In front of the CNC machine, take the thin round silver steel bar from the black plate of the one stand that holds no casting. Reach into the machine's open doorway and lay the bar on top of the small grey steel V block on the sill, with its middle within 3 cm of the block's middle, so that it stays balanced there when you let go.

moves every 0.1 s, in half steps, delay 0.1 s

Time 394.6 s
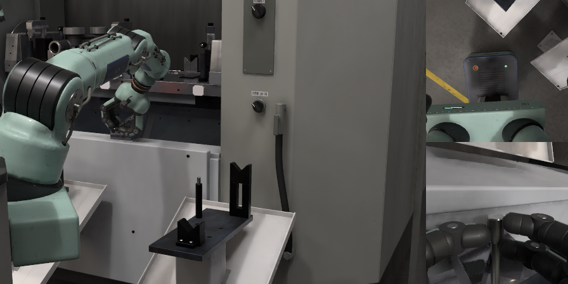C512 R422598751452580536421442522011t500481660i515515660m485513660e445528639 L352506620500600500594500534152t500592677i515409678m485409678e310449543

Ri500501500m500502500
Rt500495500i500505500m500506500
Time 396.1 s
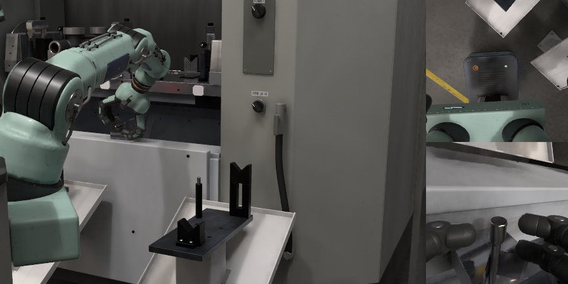C512 R423598750452580536421442522040t500468658i515530660m485531660e446526638 L352506620500600500594500534152t500592677i515409678m485409678e310449543

R511470467
R511464463
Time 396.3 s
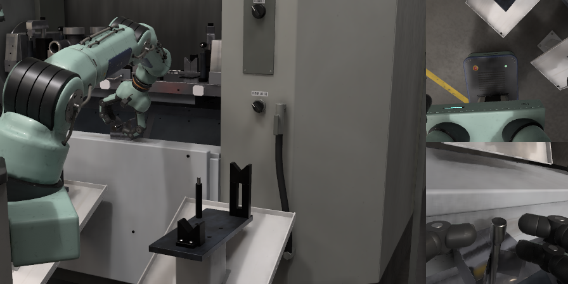C512 R424596748452580536421442522040t500468658i515530660m485531660e448520637 L352506620500600500594500534152t500592677i515409678m485409678e310449543

R516464461e520434472
R516466464
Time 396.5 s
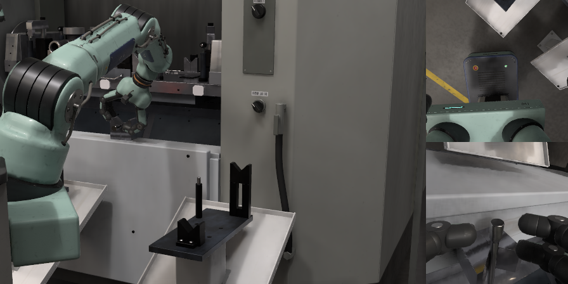C512 R425592744452580537421442522040t500468658i515530660m485531660e451513633 L352506620500600500594500534152t500592677i515409678m485409678e310449543

R512470469
R508476473
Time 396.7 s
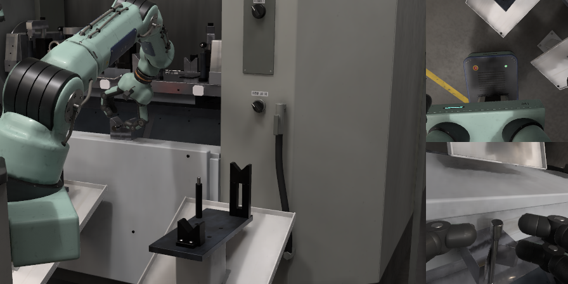C512 R426589740452580537422442522040t500468658i515530660m485531660e453506630 L352506620500600500594500534152t500592677i515409678m485409678e310449543

R504486485
hold
